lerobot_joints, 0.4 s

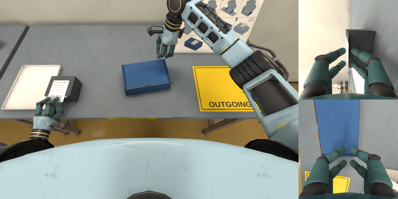R joints 65 17 -58 73 67 -98 36, 543 -60 970, -3 17 -99, 98 18 0, 8, tips 19 -12 131, 19 12 131, -19 12 131, -19 -11 131. L joints 37 91 -119 111 -86 -77 159, 335 431 895, 100 0 -9, -9 0 -100, 11, tips 19 14 131, 19 -13 131, -19 -14 131, -19 14 131. Torso joints 742. Base. Head 0 66. Camera 112 2 1419, 41 0 -91, 0 -100 0
{"right_j1.pos": 64.8, "right_j2.pos": 16.8, "right_j3.pos": -57.7, "right_j4.pos": 72.6, "right_j5.pos": 67.0, "right_j6.pos": -98.2, "right_j7.pos": 36.0, "right_grip.pos": 7, "right_thumb_x.pos": 18.8, "right_thumb_y.pos": -11.9, "right_thumb_z.pos": 130.9, "right_index_x.pos": 18.6, "right_index_y.pos": 11.9, "right_index_z.pos": 131.2, "right_middle_x.pos": -18.6, "right_middle_y.pos": 11.9, "right_middle_z.pos": 131.1, "right_ring_x.pos": -18.6, "right_ring_y.pos": -11.4, "right_ring_z.pos": 131.0, "left_j1.pos": 37.1, "left_j2.pos": 91.2, "left_j3.pos": -118.9, "left_j4.pos": 111.5, "left_j5.pos": -86.1, "left_j6.pos": -77.2, "left_j7.pos": 159.2, "left_grip.pos": 10, "left_thumb_x.pos": 18.6, "left_thumb_y.pos": 13.5, "left_thumb_z.pos": 131.2, "left_index_x.pos": 18.6, "left_index_y.pos": -13.3, "left_index_z.pos": 131.0, "left_middle_x.pos": -18.6, "left_middle_y.pos": -13.9, "left_middle_z.pos": 130.9, "left_ring_x.pos": -18.6, "left_ring_y.pos": 13.9, "left_ring_z.pos": 130.9, "t1.pos": 742.1, "forward.pos": 0.0, "left.pos": 0.0, "turn_left.pos": 0.0, "pan.pos": 0.0, "tilt.pos": 66.0}

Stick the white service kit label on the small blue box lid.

{"right_j1.pos": 64.8, "right_j2.pos": 16.8, "right_j3.pos": -57.7, "right_j4.pos": 72.5, "right_j5.pos": 67.1, "right_j6.pos": -98.2, "right_j7.pos": 36.0, "right_grip.pos": 7, "right_thumb_x.pos": 18.8, "right_thumb_y.pos": -12.1, "right_thumb_z.pos": 131.0, "right_index_x.pos": 18.6, "right_index_y.pos": 12.2, "right_index_z.pos": 131.1, "right_middle_x.pos": -18.6, "right_middle_y.pos": 12.1, "right_middle_z.pos": 131.2, "right_ring_x.pos": -18.6, "right_ring_y.pos": -11.8, "right_ring_z.pos": 131.2, "left_j1.pos": 37.2, "left_j2.pos": 91.3, "left_j3.pos": -118.9, "left_j4.pos": 111.5, "left_j5.pos": -86.1, "left_j6.pos": -77.2, "left_j7.pos": 159.2, "left_grip.pos": 0, "left_thumb_x.pos": 18.5, "left_thumb_y.pos": 5.3, "left_thumb_z.pos": 131.2, "left_index_x.pos": 18.6, "left_index_y.pos": -5.5, "left_index_z.pos": 131.0, "left_middle_x.pos": -18.6, "left_middle_y.pos": -6.1, "left_middle_z.pos": 130.9, "left_ring_x.pos": -18.6, "left_ring_y.pos": 6.1, "left_ring_z.pos": 130.9, "t1.pos": 742.1, "forward.pos": 0.0, "left.pos": 0.0, "turn_left.pos": 0.0, "pan.pos": 0.0, "tilt.pos": 65.9}
